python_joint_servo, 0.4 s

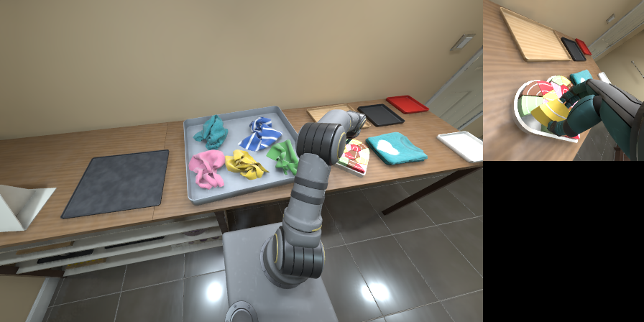R joints 16 39 -39 84 17 29 13, 452 -409 132, 0 0 -100, 41 -91 0, 32, tips 13 16 105, 18 62 105, 4 60 105. Torso joints 564. Base. Head -10 52. Camera 14 145 679, 61 -11 -79, -17 -98 0
arm.servo_j([0.280, 0.689, -0.675, 1.464, 0.300, 0.514, 0.227])
arm.gripper.move(0.032)
arm.move_thumb(0.013, 0.016, 0.105)
arm.move_index(0.018, 0.062, 0.105)
arm.move_middle(0.004, 0.060, 0.105)
torso.move(0.564)
base.move(0.000, 0.000, 0.000)
head.move(-0.175, 0.907)

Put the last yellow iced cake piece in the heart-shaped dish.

arm.servo_j([0.358, 0.788, -0.597, 1.478, 0.350, 0.384, 0.193])
arm.gripper.move(0.018)
arm.move_thumb(0.013, 0.023, 0.104)
arm.move_index(0.018, 0.058, 0.104)
arm.move_middle(0.004, 0.057, 0.105)
